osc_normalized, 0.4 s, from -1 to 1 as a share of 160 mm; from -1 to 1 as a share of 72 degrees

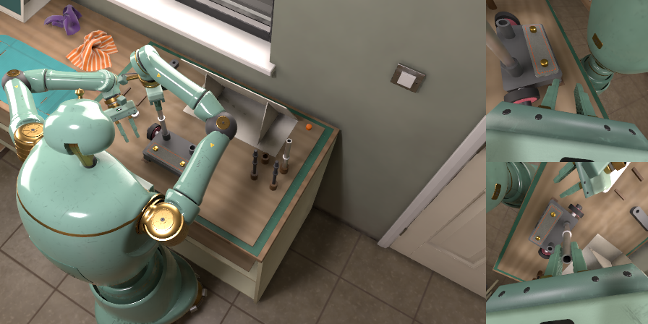R 428 59 1073, 0 1 -100, 65 76 1, 17. L 345 147 910, -38 -66 -65, -87 50 0, 30. Base. Camera -167 -631 2248, 41 25 -88, 52 -85 0

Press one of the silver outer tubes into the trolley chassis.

[-0.004, 0.000, -0.140, 0.000, 0.000, 0.000, 1.00, 0.000, 0.000, 0.000, 0.000, 0.000, 0.000, 0.45, 0.000, 0.000, 0.000]
